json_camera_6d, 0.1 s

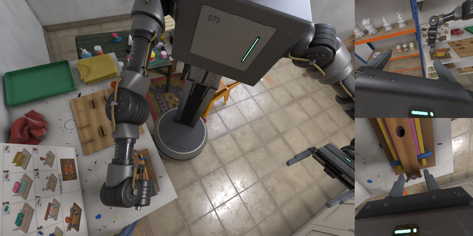R -147 322 683, -14 43 89, 94 -22 25, 50. L 359 171 434, -90 43 -3, -33 -64 69, 110. Camera 862, 14 -43 -89
{"right": {"position": [-0.147, 0.322, 0.683], "rotation": [-0.306, -0.876, 0.373, 0.942, -0.220, 0.255], "gripper": 0.050}, "left": {"position": [0.359, 0.171, 0.434], "rotation": [-0.276, -0.638, -0.719, -0.327, -0.641, 0.694], "gripper": 0.110}}

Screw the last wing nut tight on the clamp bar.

{"right": {"position": [-0.147, 0.321, 0.683], "rotation": [-0.724, -0.660, 0.201, 0.675, -0.617, 0.403], "gripper": 0.050}, "left": {"position": [0.360, 0.171, 0.434], "rotation": [-0.276, -0.638, -0.719, -0.327, -0.641, 0.694], "gripper": 0.110}}
